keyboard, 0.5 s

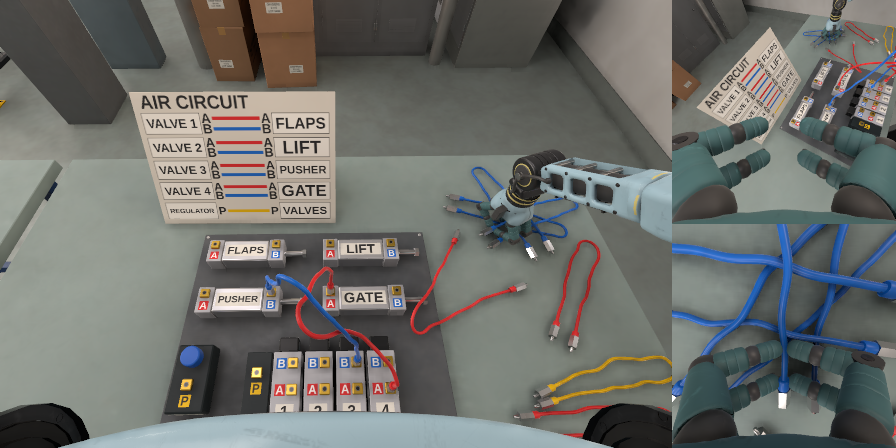R 400 661 414, 8 100 5, 46 0 -89, 3, tips 19 -9 111, 19 10 111, -19 12 109, -19 -12 109. L -381 238 259, 60 66 45, 50 13 -86, 26, tips 19 21 109, 19 -21 109, -19 -21 109, -19 21 109. Base. Head 0 57. Camera 1478, 0 84 54, 100 0 0

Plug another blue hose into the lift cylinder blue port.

R> x3 thumb 0 6 -5 index 0 -9 -7 middle 0 -8 -7 ring 0 9 -7
